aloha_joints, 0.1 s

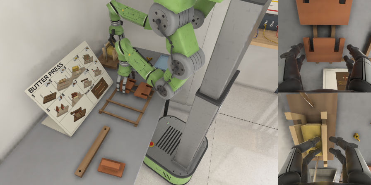R joints -17 21 36 47 133 130 -47, 582 -45 105, -1 0 -100, -96 -29 1, 22, tips 18 -19 147, 18 19 146, -18 19 147, -18 -19 147. L joints -9 -34 41 99 50 -134 -17, 342 155 37, 0 0 -100, -23 97 0, 118, tips 18 68 147, 18 -66 148, -18 -66 148, -18 66 148. Torso joints 755. Base. Camera -200 742 819, 41 -54 -74, -79 -61 0
[-0.166, -0.600, 0.717, 1.733, 0.870, -2.344, -0.303, 0.94, 0.018, 0.068, 0.147, 0.018, -0.066, 0.148, -0.018, -0.066, 0.148, -0.018, 0.066, 0.148, -0.294, 0.359, 0.631, 0.815, 2.319, 2.276, -0.823, 0.18, 0.018, -0.019, 0.147, 0.018, 0.019, 0.146, -0.018, 0.019, 0.147, -0.018, -0.019, 0.147, 0.755, 0.000, 0.000, 0.000]

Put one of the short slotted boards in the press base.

[-0.164, -0.588, 0.689, 1.727, 0.845, -2.309, -0.336, 0.99, 0.018, 0.070, 0.147, 0.018, -0.070, 0.146, -0.018, -0.070, 0.147, -0.018, 0.070, 0.146, -0.294, 0.359, 0.631, 0.814, 2.319, 2.276, -0.823, 0.17, 0.018, -0.019, 0.147, 0.018, 0.019, 0.146, -0.018, 0.019, 0.146, -0.018, -0.019, 0.147, 0.755, 0.000, 0.000, 0.000]
